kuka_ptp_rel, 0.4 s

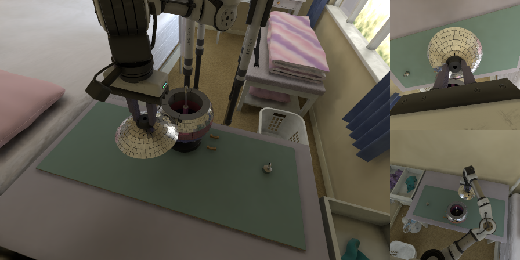R joints 50 102 -81 82 -79 100 34, 805 -74 287, 0 -1 -100, 0 -100 1, 29. Torso joints 637. Base. Camera 1069 97 604, -63 -12 -76, -26 96 7

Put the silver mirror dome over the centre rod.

PTP_REL {A1 3.95, A2 5.01, A3 2.68, A4 6.72, A5 6.40, A6 1.01, A7 4.40}
GRIP(0.0)
SET_torso({t1 5.1})
